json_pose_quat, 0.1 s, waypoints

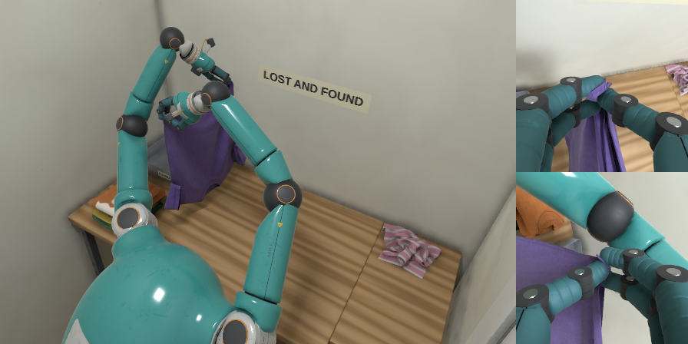R 296 331 1272, -14 81 -58, -12 56 82, 0, tips 0 -3 140, 12 6 144, -12 4 144. L 575 386 1275, 68 -26 -69, -7 -96 28, 0, tips 0 4 142, 12 -6 144, -12 -8 146. Base. Camera -233 -552 1885, 56 54 -63, 71 -70 4
{"right": {"position": [0.296, 0.331, 1.272], "rotation": [0.035, 0.083, -0.884, -0.459], "gripper": 0.000, "thumb": [0.000, -0.003, 0.140], "index": [0.012, 0.006, 0.144], "middle": [-0.012, 0.004, 0.144]}, "left": {"position": [0.575, 0.386, 1.275], "rotation": [0.146, 0.919, 0.018, 0.366], "gripper": 0.000, "thumb": [0.000, 0.004, 0.142], "index": [0.012, -0.006, 0.144], "middle": [-0.012, -0.008, 0.146]}, "base": [0.000, 0.000, 0.000]}

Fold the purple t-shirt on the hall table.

{"right": {"position": [0.294, 0.333, 1.271], "rotation": [0.040, 0.079, -0.884, -0.460], "thumb": [0.000, 0.016, 0.129], "index": [0.012, -0.012, 0.135], "middle": [-0.012, -0.012, 0.135]}, "left": {"position": [0.574, 0.387, 1.275], "rotation": [0.145, 0.919, 0.013, 0.366], "thumb": [0.000, -0.009, 0.134], "index": [0.012, 0.006, 0.138], "middle": [-0.012, 0.007, 0.138]}}
